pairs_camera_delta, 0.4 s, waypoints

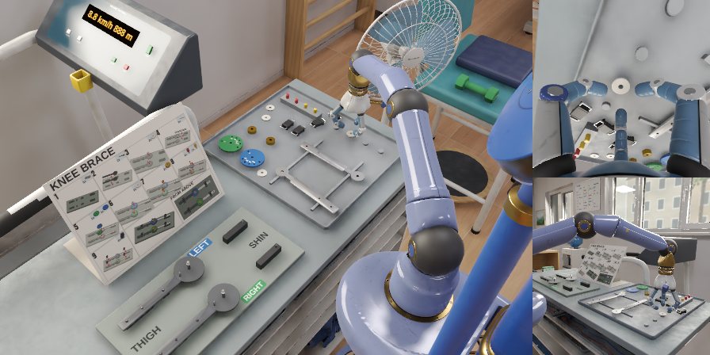R 274 -158 1685, -1 70 72, -65 54 -54, 43, tips 0 -29 133, 25 15 133, -25 14 132. Base. Camera 1138, 1 -69 -72

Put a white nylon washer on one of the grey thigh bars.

position x=+3 y=+21 z=+24 rotation rx=+0.2 ry=+0.1 rz=+0.0 grip=+1 thumb thumb_x=+0 thumb_y=+0 thumb_z=+0 index index_x=+0 index_y=+0 index_z=+0 middle middle_x=+0 middle_y=+0 middle_z=+0 | base forward=+0 left=+0 turn_left=+0.0
